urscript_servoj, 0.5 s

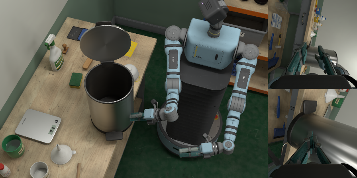R joints 59 -15 57 -73 -108 -40, 532 -292 132, 5 -86 -51, 34 -46 82, 0. L joints 58 1 30 84 -69 10, 625 10 88, 37 -92 -12, 20 -5 98, 36. Torso joints 318. Camera 1411 7 1823, -52 -17 -84, -31 95 0
servoj([1.0350, -0.2632, 1.0002, -1.2667, -1.8829, -0.6918]) # right
rq_move(255) # right
servoj([1.0060, 0.0177, 0.5276, 1.4665, -1.2077, 0.1752]) # left
rq_move(178) # left
set_torso([0.318])

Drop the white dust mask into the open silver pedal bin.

servoj([1.0362, -0.2175, 1.0057, -1.2320, -1.8602, -0.7067]) # right
servoj([1.0024, 0.0132, 0.5361, 1.4602, -1.2043, 0.1813]) # left
